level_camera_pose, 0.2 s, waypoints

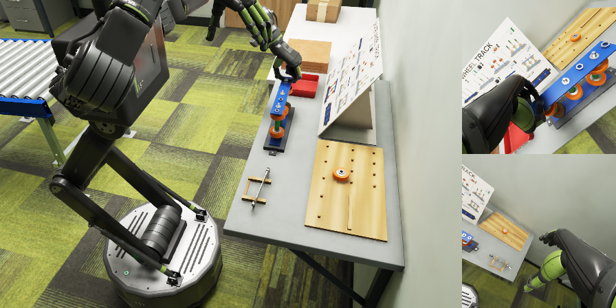R 3 317 709, 0 100 0, 96 0 -27, 96, tips 15 -12 123, 21 106 124, 4 106 125, -13 107 122, -28 104 102. L 172 656 1098, 0 100 0, -90 0 43, 2, tips 17 -33 107, 18 -57 108, 7 -44 65, -10 -42 58, -22 -41 53. Base. Camera 1599, -2 67 75, 100 3 0
R501579427500600500596500473096t500500500i500500500m500500500r500500500l500500500 L543664524500600500410500543002t500500500i500500500m500500500r500500500l500500500 B500500500

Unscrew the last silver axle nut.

L543664524499600500400499504000t501497499i500503499m500500502r500501501
